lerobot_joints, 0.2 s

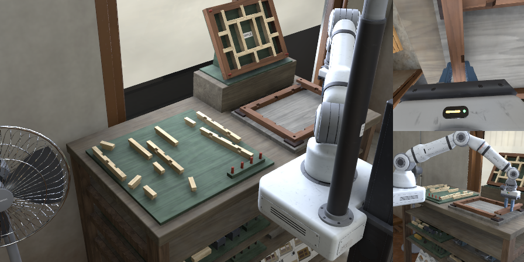R joints 54 60 66 2 53 -55, 515 -553 63, 0 0 -100, 0 100 0, 30. Torso joints 588. Camera -490 996 996, 65 -53 -54, -63 -78 1
{"j1.pos": 53.5, "j2.pos": 59.6, "j3.pos": 66.0, "j4.pos": 2.3, "j5.pos": 53.0, "j6.pos": -55.0, "grip.pos": 27, "t1.pos": 588.2}

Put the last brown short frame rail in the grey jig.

{"j1.pos": 53.6, "j2.pos": 60.0, "j3.pos": 65.8, "j4.pos": 2.4, "j5.pos": 52.7, "j6.pos": -55.1, "grip.pos": 0, "t1.pos": 588.2}
